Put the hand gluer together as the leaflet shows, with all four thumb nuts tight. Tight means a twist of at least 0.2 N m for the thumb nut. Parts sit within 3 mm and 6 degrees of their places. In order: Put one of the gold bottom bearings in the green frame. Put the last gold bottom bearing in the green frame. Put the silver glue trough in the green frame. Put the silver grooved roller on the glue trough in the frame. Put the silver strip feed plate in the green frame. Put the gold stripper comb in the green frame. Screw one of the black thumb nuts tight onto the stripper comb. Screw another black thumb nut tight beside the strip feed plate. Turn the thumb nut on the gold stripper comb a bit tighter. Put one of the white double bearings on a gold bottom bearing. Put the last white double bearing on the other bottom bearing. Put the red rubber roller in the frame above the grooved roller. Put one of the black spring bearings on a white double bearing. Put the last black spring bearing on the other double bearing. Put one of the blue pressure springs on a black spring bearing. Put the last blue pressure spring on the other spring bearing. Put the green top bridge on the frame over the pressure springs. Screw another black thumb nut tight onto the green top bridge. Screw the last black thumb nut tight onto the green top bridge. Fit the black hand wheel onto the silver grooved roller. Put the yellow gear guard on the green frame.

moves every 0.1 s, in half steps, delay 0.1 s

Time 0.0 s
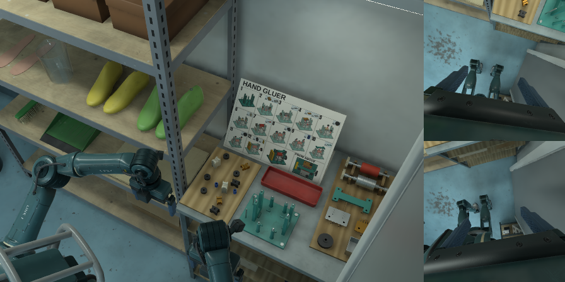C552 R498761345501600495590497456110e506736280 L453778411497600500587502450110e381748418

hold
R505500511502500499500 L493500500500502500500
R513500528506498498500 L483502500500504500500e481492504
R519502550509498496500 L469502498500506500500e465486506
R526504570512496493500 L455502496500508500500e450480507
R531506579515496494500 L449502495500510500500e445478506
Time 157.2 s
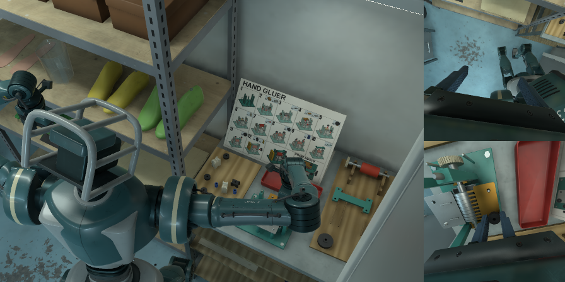C552 R562834443506600500554497584025e551739379 L372748453497600499587502450110e303726447

R500500500502566499500
R500500500500534500500
hold
hold
R500500500500500500515
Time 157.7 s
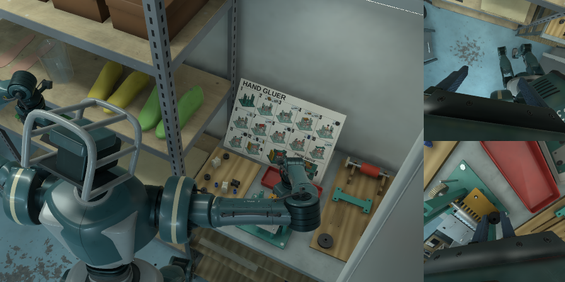C552 R562834442506600498582497558025e551738380 L372748453497600499587502450110e303726447

R500500500500500500514
hold
hold
hold
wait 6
R500500500500488500500
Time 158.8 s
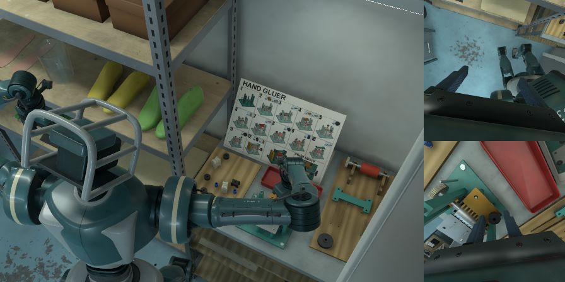C552 R562834442506600498582497558039e551738380 L372748453497600499587502450110e303726447

R500500500500464500500
R500500500500446500500
R500500500500440500500
R500500500500438500500
R500500500500438500500
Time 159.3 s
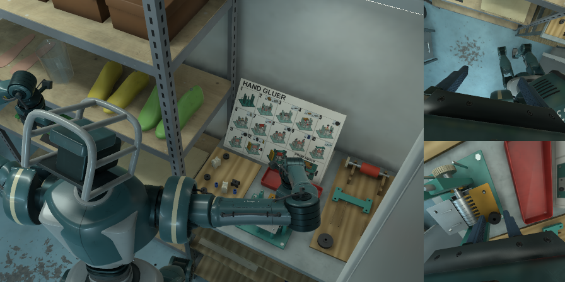C552 R562834444506600500547497588039e551738379 L372748453497600499587502450110e303726447

R500500500500438500500
R500500500499438498500
R500500500499440498500
R500500500500440500500
R500500500500440500500
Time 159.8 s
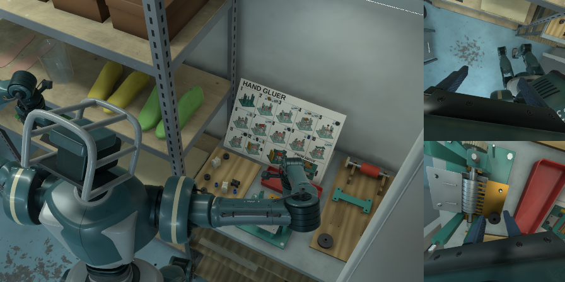C552 R560834445505600503490497599039e551738379 L372748453497600499587502450110e303726447

R500500500500438500500
R500500500500438500500
R501500502500440500500
R501500502500440500500
R500500500500438500500
